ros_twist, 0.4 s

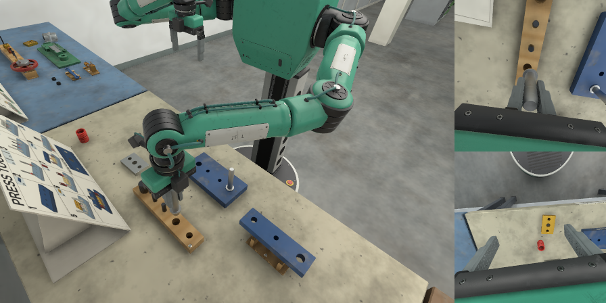R 390 -168 269, 0 0 -100, 0 100 0, 110. L 781 156 119, 0 0 -100, -100 9 0, 20. Camera 997 453 631, -59 -41 -70, -61 79 6

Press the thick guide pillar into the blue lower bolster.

right_twist: {linear: {x: -0.001, y: 0.000, z: 0.000}, angular: {x: 0.00, y: 0.00, z: 0.00}}
right_gripper: {position: 0.110}
left_twist: {linear: {x: -0.131, y: -0.063, z: 0.016}, angular: {x: 0.01, y: 0.00, z: 0.00}}
left_gripper: {position: 0.000}
